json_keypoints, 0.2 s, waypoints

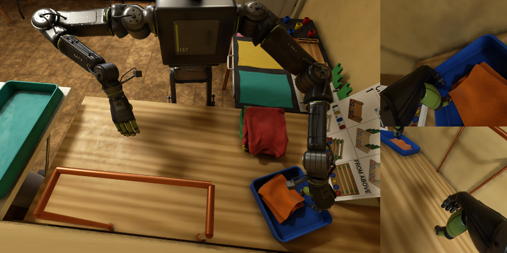R 346 -257 153, 6 11 -99, 96 28 9, 50, tips 15 14 124, 21 79 125, 4 80 125, -13 80 121, -27 82 110. L 648 396 56, -10 9 -99, -89 -44 5, 17, tips 15 -24 124, 16 -69 125, 6 -44 74, -10 -40 66, -22 -39 59. Base. Camera 759 -53 812, -52 3 -86, 5 100 0
{"right": {"points": [339.1, -270.3, 272.3, 312.4, -267.3, 150.2, 379.4, -247.5, 156.2], "thumb": [14.5, 14.4, 124.4], "index": [21.2, 79.2, 125.4], "middle": [3.9, 79.7, 125.5], "ring": [-12.6, 79.8, 121.4], "little": [-27.4, 82.0, 109.5]}, "left": {"points": [660.6, 385.5, 175.0, 631.3, 388.2, 57.2, 664.6, 404.7, 55.2], "thumb": [14.9, -24.2, 124.0], "index": [15.6, -69.2, 125.0], "middle": [6.4, -43.5, 74.1], "ring": [-10.1, -40.3, 66.0], "little": [-21.6, -39.3, 59.3]}, "base": [0.0, 0.0, 0.000]}

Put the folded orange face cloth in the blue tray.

{"right": {"points": [339.8, -270.4, 271.9, 313.2, -267.3, 149.8, 380.1, -247.5, 155.8], "thumb": [14.6, 14.1, 124.4], "index": [21.2, 79.4, 125.4], "ring": [-12.5, 80.1, 121.5], "little": [-27.4, 82.2, 109.5]}, "left": {"points": [656.6, 389.0, 171.1, 627.6, 389.8, 53.2, 660.5, 407.5, 51.2], "thumb": [14.3, -24.8, 124.0], "index": [15.7, -69.1, 124.9], "middle": [6.4, -43.5, 74.2], "ring": [-10.2, -40.3, 66.2], "little": [-21.4, -39.3, 59.4]}, "base": [0.3, 0.3, 0.000]}
